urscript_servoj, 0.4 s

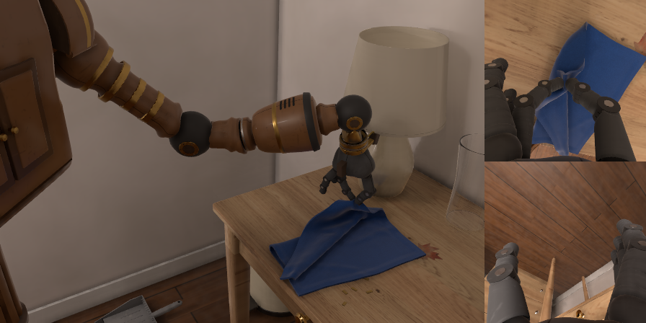R joints 23 0 80 0 -103 -90, 579 -237 18, 0 0 -100, 0 100 0, 126, tips 0 -75 145, 23 74 147, 0 74 147, -23 74 147. L joints 36 21 68 7 -97 138, 649 468 98, 11 19 -98, 85 -53 -1, 1, tips 0 9 146, 23 -80 144, 0 -9 147, -23 -78 145. Torso joints 768. Camera 651 -502 722, -24 84 -49, 96 27 -1
servoj([0.4019, -0.0002, 1.4028, -0.0006, -1.8046, -1.5707]) # right
rq_move(0) # right
set_thumb([0.000, -0.075, 0.145]) # right
set_index([0.023, 0.074, 0.147]) # right
set_middle([0.000, 0.074, 0.147]) # right
set_ring([-0.023, 0.074, 0.147]) # right
servoj([0.6232, 0.3692, 1.1840, 0.1302, -1.6895, 2.4125]) # left
rq_move(254) # left
set_thumb([0.000, 0.009, 0.146]) # left
set_index([0.023, -0.080, 0.144]) # left
set_middle([0.000, -0.009, 0.147]) # left
set_ring([-0.023, -0.078, 0.145]) # left
set_torso([0.768])

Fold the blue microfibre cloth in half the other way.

servoj([0.4009, -0.0003, 1.4047, -0.0006, -1.8054, -1.5707]) # right
servoj([0.7787, 0.3017, 0.8860, 0.0917, -1.4988, 2.1065]) # left
set_thumb([0.000, -0.004, 0.140]) # left
set_index([0.023, -0.078, 0.145]) # left
set_middle([0.000, 0.010, 0.138]) # left
